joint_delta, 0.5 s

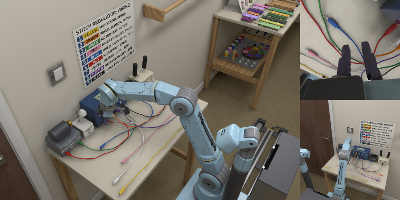R joints -1 22 17 80 -23 81 -58, 583 146 970, 13 16 -98, 78 -62 0, 20. Torso joints 310. Base. Camera -134 749 1939, 44 -59 -67, -80 -59 -1

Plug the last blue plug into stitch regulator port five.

R520507553536524474345500 B500500500
